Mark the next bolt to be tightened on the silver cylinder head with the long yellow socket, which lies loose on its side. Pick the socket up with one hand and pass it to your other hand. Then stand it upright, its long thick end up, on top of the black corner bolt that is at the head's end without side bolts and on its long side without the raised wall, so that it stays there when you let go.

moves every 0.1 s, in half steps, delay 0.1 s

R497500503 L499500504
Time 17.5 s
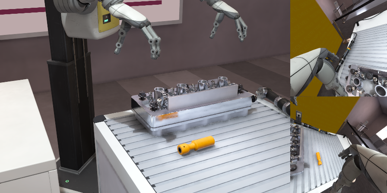C523 R492564485499600501594501465104t509490633i525612635m507613635r489613631e406459525 L582575578500600500406500534104t509510633i525388635m506387635r489387631e559502674

hold
R495502496501504498500
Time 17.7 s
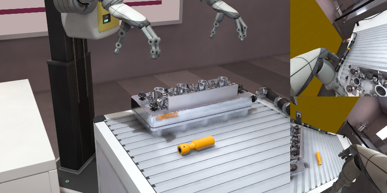C523 R492564485499600501594501465104t509490633i525612635m507613635r489613631e406459525 L582575578500600500406500534104t509510633i525388635m506387635r489387631e559502674

R492506485501508496500 L497500503
R487512470501514496500
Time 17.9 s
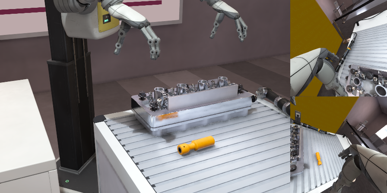C523 R492565484500600502593500463104t509490633i525612635m507613635r489613631e405460525 L583575579500600500406500534104t509510633i525388635m506387635r489387631e559502674

R481518460504520495500
R479528453506526496500
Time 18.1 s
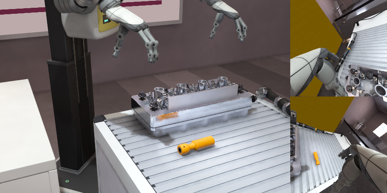C523 R491566480502600502591499458104t509490633i525612635m507613635r489613631e402463522 L582575578500600500406500534104t509510633i525388635m506387635r489387631e559502674

R481542448508530496500e479570436
R484558446508532494500
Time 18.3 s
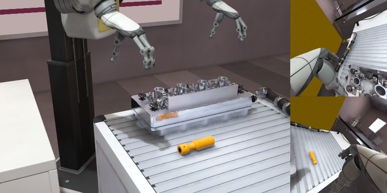C523 R489570474504600505586499449104t509490633i525612635m507613635r489613631e398468517 L582575578500600500406500534104t509510633i525388635m506387635r489387631e559502674

R491576451510532495500
R501592458511534497500
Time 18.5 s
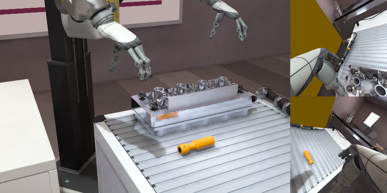C523 R488576468507599508579500439104t509490633i525612635m507613635r489613631e395476511 L582575578500600500406500534104t509510633i525388635m506387635r489387631e559502674

R512604468513534500500e508630418 L499498502
R529614482512532502500
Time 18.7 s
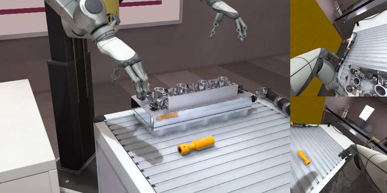C523 R489587463509599513571503430104t509490633i525612635m506613635r489613631e394486504 L582575578500600500406500534104t509510633i525388635m506387635r489387631e559502674

R547620498511528506500
R562622516508524507500e565646437
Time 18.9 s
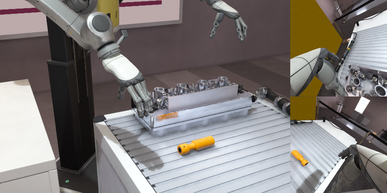C523 R493599462509598517563508422104t509490633i525612635m506613635r489613631e395499496 L582575578500600500406500534104t509510633i525388635m506387635r489387631e559502674

R578614532506520508500
R592600547501516511500e608622459
